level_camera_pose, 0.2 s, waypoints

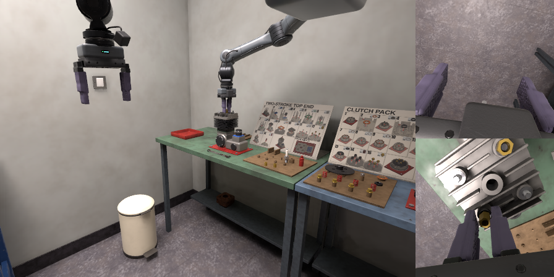R 106 170 1271, 0 100 0, 92 0 38, 19. L -258 41 578, 0 100 0, 70 0 71, 94. Base. Camera 403, 0 25 97, 100 1 0
R526542568500600500592500538019 L435510394500600500570500571094 B500500500

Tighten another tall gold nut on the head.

R526542568500600500563500578019
